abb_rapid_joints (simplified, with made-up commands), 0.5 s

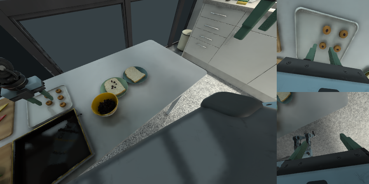R joints 57 119 6 113 128 -105 24, 323 -447 332, 0 0 -100, 0 -100 0, 110. L joints 126 37 -100 72 -85 82 45, 631 276 40, 0 -1 -100, 17 -98 1, 40. Torso joints 296. Base. Camera 212 -33 437, 52 -26 -81, -45 -89 0
T_ROB_R: MoveAbsJ [57.0,118.9,5.8,113.0,127.8,-105.0,23.6], v10, fine, tool0;
T_ROB_R: g_MoveTo 110.0;
T_ROB_L: MoveAbsJ [126.1,36.9,-99.7,72.5,-85.3,82.3,45.1], v10, fine, tool0;
T_ROB_L: g_MoveTo 40.2;
Set_torso [296.4];
Set_base [0.0,0.0,0.0];

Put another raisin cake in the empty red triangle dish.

T_ROB_R: MoveAbsJ [56.9,118.8,5.7,113.1,127.7,-104.8,23.7], v10, fine, tool0;
T_ROB_L: MoveAbsJ [125.2,36.6,-101.6,72.0,-85.2,79.9,44.9], v40, fine, tool0;
Set_torso [297.7];
Set_base [0.1,0.0,0.0];
